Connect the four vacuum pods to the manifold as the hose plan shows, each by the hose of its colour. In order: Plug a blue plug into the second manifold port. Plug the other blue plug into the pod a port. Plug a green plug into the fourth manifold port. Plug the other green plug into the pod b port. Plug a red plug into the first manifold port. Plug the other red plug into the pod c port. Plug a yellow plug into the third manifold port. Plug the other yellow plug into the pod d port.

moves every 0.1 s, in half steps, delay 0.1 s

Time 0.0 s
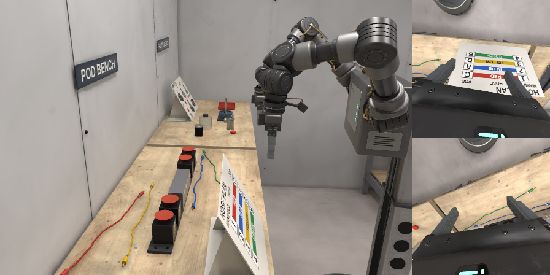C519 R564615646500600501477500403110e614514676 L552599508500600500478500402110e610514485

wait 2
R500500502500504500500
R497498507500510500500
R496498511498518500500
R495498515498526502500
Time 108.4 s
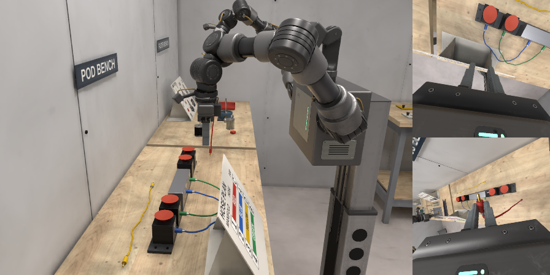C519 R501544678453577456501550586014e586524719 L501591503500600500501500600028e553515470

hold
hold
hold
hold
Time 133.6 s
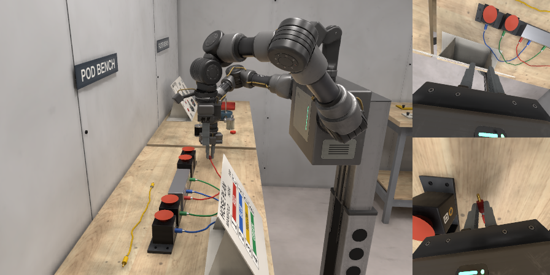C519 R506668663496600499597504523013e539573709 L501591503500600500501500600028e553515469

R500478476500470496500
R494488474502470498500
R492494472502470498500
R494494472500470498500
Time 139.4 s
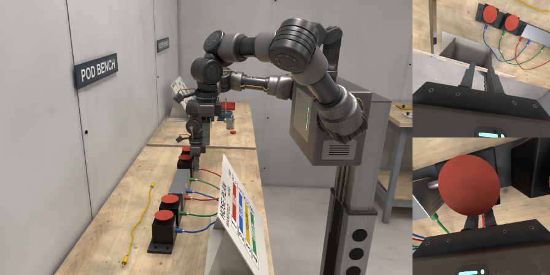C519 R490671632502600499509501600013e519571675 L501590503500600500501500600028e553515470

R482500502500500504500
R480500502
R482500502
hold
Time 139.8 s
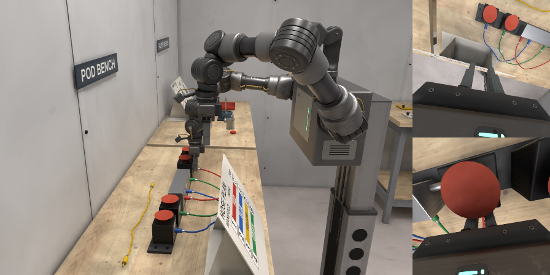C519 R488671632502600499509501600013e519571674 L501590503500600500501500600028e553515470

R484500502
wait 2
R488498502
R492498500
R496498500
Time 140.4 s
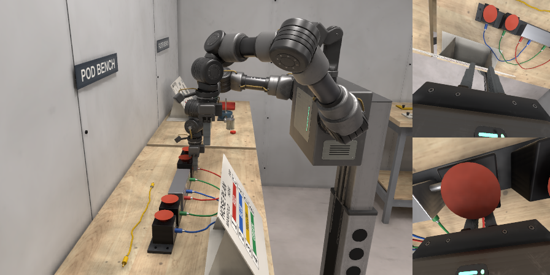C519 R488671632502600499509501600013e519571674 L501590503500600500501500600028e553515470

R500500498
R506500498
R510500498
hold
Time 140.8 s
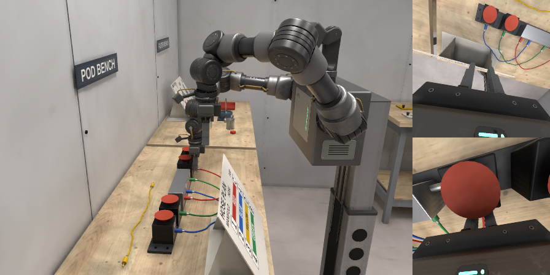C519 R488671632500600499509501600013e519571675 L500591503500600500501500600028e553515470

hold
hold
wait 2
R502498500500500500500
hold
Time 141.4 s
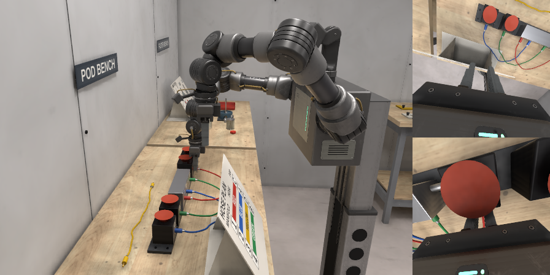C519 R488671632499600499509501600013e519571676 L500591503500600500501500600028e553515470

hold
hold
R500500500
hold
